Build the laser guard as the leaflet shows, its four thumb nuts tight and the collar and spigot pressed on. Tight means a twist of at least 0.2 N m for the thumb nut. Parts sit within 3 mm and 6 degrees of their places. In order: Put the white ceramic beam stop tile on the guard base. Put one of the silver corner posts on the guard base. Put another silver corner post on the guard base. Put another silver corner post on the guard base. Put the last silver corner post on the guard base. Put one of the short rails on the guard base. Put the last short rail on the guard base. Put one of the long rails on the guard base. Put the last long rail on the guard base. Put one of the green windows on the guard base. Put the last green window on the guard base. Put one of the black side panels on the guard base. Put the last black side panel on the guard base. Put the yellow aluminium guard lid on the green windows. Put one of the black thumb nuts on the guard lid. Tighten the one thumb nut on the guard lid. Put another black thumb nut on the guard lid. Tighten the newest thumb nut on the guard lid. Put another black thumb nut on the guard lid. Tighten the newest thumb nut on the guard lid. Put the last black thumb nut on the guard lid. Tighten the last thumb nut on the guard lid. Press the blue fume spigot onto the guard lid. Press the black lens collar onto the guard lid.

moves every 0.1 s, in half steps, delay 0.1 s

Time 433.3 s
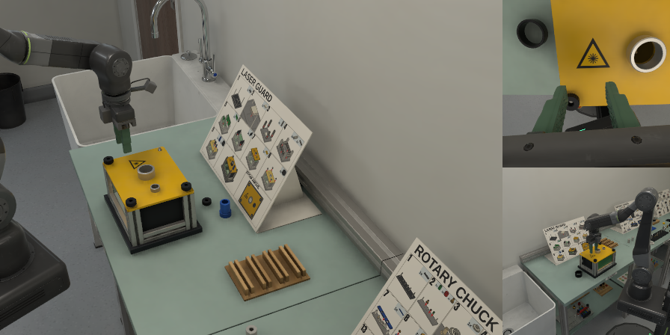C535 R414716584499600500554500416042e348611540

R546502500499438498500
R546500498500436500500
R547498497500436500500
R547496497500436500500
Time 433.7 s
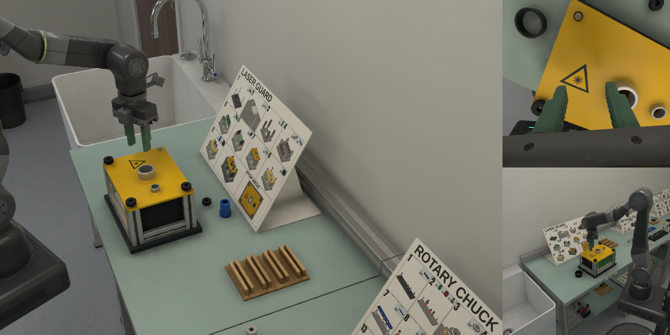C535 R424717584499600500586500450042e355612545

R547498495499436498500
R547500495501436497500
R545500496502436499500
R543500497500438500500
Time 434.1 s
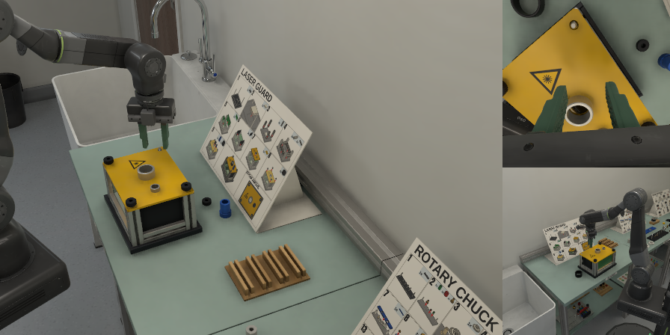C535 R435716584500600500600500496042e362614548

R541500497499438498500
R539500498499436498500
R539500496500436500500
R537500497500436500500
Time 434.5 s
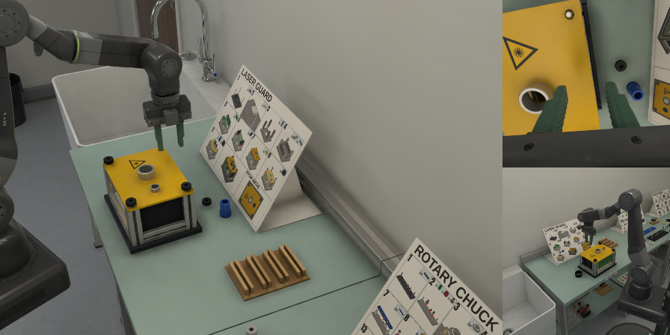C535 R444716584500600500591500542042e368616551

R537502497500436500500
R535500497499438498500
R535500499499438498500
R535502497500436500500
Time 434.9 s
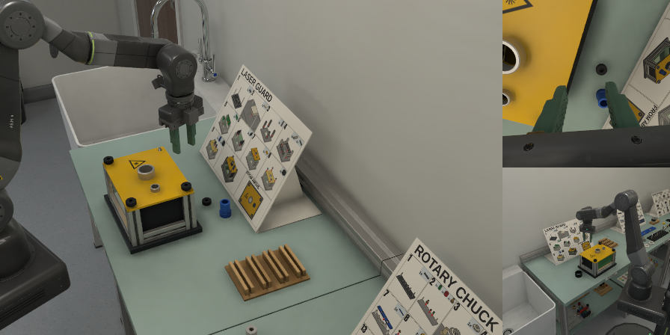C535 R452717583499600500566501575042e375618553

R532508496500436500500
R528514497502438499500
R527530498502444499500
R528546495499452498500
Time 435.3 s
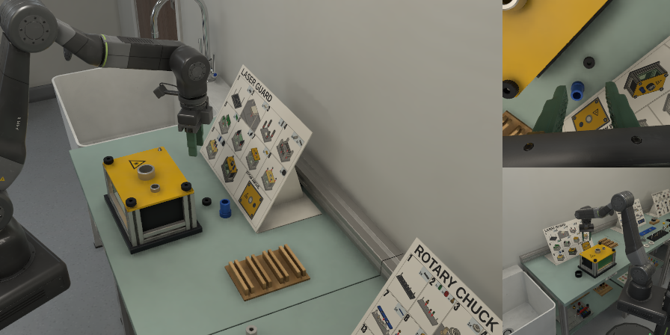C535 R460719583500600500518500598042e381621555

R520568498499464498500
R508584499500476500500
R500584500500482500500
R496574499501484497500
